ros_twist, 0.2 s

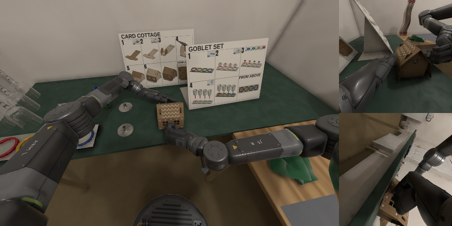R 455 9 27, 92 17 -34, -20 98 -5, 0, tips 22 44 80, 17 51 126, 6 43 74, -10 40 66, -23 39 60. L 571 89 9, -54 -36 -76, -32 92 -21, 11, tips 54 -101 79, 28 -103 125, 4 -151 105, -18 -144 98, -40 -122 87. Base. Head 3 40. Camera 164 4 473, 64 4 -77, 5 -100 -1

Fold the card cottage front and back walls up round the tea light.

right_twist: {linear: {x: -0.025, y: -0.005, z: 0.015}, angular: {x: 0.00, y: 0.00, z: 0.00}}
right_gripper: {position: 0.000}
right_thumb: {thumb_x: 0.000, thumb_y: 0.000, thumb_z: 0.000}
right_index: {index_x: -0.001, index_y: -0.005, index_z: -0.003}
right_middle: {middle_x: 0.000, middle_y: 0.000, middle_z: 0.000}
right_ring: {ring_x: 0.000, ring_y: 0.000, ring_z: 0.000}
right_little: {little_x: 0.000, little_y: 0.000, little_z: 0.000}
left_twist: {linear: {x: 0.020, y: 0.008, z: 0.004}, angular: {x: 0.04, y: -0.15, z: 0.02}}
left_gripper: {position: 0.011}
left_thumb: {thumb_x: 0.000, thumb_y: 0.000, thumb_z: 0.000}
left_index: {index_x: 0.000, index_y: 0.000, index_z: 0.000}
left_middle: {middle_x: 0.000, middle_y: 0.000, middle_z: 0.000}
left_ring: {ring_x: 0.000, ring_y: 0.000, ring_z: 0.000}
left_little: {little_x: 0.000, little_y: 0.000, little_z: 0.000}
cmd_vel: {linear: {x: 0.000, y: 0.000}, angular: {z: 0.00}}
head: {pan: 0.00, tilt: 0.00}
